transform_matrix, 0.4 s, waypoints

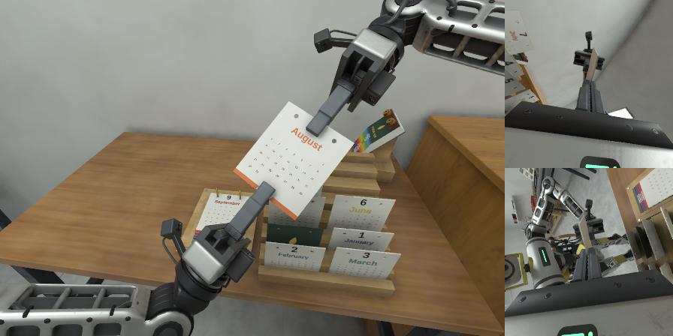R 367 -220 325, -26 76 -59, 56 -39 -73, 1. L 337 -131 256, 26 -76 59, -56 39 74, 1. Base. Head -21 37. Camera 121 -31 475, 75 -28 -60, -35 -94 0
right matrix: 0.790 0.557 -0.256 0.367 0.520 -0.386 0.762 -0.220 0.325 -0.735 -0.595 0.325; gripper: 0.001
left matrix: 0.790 -0.555 0.260 0.337 0.522 0.386 -0.760 -0.131 0.321 0.737 0.595 0.256; gripper: 0.001
base: 0.000 0.000 0.000
head: -0.360 0.642

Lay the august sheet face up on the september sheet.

right matrix: 0.789 0.558 -0.258 0.367 0.521 -0.386 0.761 -0.220 0.325 -0.735 -0.595 0.325; gripper: 0.018
left matrix: 0.790 -0.554 0.262 0.338 0.523 0.386 -0.760 -0.131 0.321 0.738 0.594 0.256; gripper: 0.000
head: -0.358 0.642
